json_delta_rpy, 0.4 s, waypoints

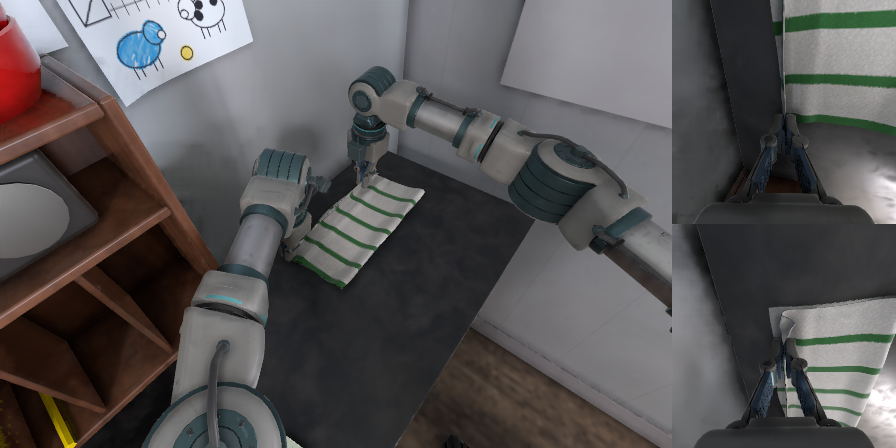R 739 -268 852, 10 1 -99, -98 -17 -10, 2. L 690 -24 854, 21 3 -98, -96 -16 -21, 2. Camera 320 113 1358, 54 -37 -76, -64 -77 -8

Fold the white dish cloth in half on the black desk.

{"right": {"position": {"x": -18.0, "y": -2.1, "z": 29.0}, "rotation": {"roll": -0.3, "pitch": 2.0, "yaw": 0.0}, "grip": 0.04}, "left": {"position": {"x": -17.4, "y": -2.7, "z": 30.1}, "rotation": {"roll": -0.9, "pitch": 3.9, "yaw": -0.1}, "grip": 0.03}}
